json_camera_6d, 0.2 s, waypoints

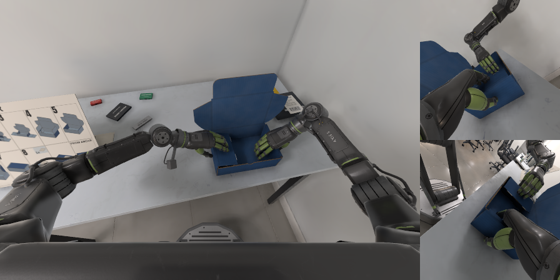R 266 54 697, -2 56 83, -95 24 -18, 55, tips 15 39 125, 23 109 123, 5 109 125, -15 109 121, -29 105 102. L 11 53 641, 36 48 80, -92 35 21, 52, tips 19 -37 125, 21 -105 124, 7 -103 127, -13 -107 122, -28 -104 102. Base. Head 0 55. Camera 1418, 0 -57 -82
{"right": {"position": [0.266, 0.054, 0.697], "rotation": [0.297, 0.794, -0.530, -0.955, 0.236, -0.181], "gripper": 0.055, "thumb": [0.015, 0.039, 0.125], "index": [0.023, 0.109, 0.123], "middle": [0.005, 0.109, 0.125], "ring": [-0.015, 0.109, 0.121], "little": [-0.029, 0.105, 0.102]}, "left": {"position": [0.011, 0.053, 0.641], "rotation": [0.179, 0.809, -0.560, -0.915, 0.346, 0.207], "gripper": 0.052, "thumb": [0.019, -0.037, 0.125], "index": [0.021, -0.105, 0.124], "middle": [0.007, -0.103, 0.127], "ring": [-0.013, -0.107, 0.122], "little": [-0.028, -0.104, 0.102]}, "base": [0.000, 0.000, 0.000], "head": [0.000, 0.961]}

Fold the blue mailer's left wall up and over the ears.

{"right": {"position": [0.268, 0.063, 0.704], "rotation": [0.300, 0.784, -0.543, -0.954, 0.262, -0.148], "gripper": 0.054, "thumb": [0.016, 0.040, 0.125], "index": [0.023, 0.108, 0.123], "middle": [0.004, 0.107, 0.124], "ring": [-0.016, 0.109, 0.121], "little": [-0.029, 0.106, 0.101]}, "left": {"position": [0.010, 0.058, 0.648], "rotation": [0.179, 0.808, -0.561, -0.918, 0.342, 0.201], "gripper": 0.052, "thumb": [0.019, -0.037, 0.125], "index": [0.021, -0.106, 0.125], "middle": [0.007, -0.102, 0.127], "ring": [-0.013, -0.107, 0.122], "little": [-0.028, -0.105, 0.102]}, "base": [0.000, 0.000, 0.000], "head": [0.001, 0.961]}
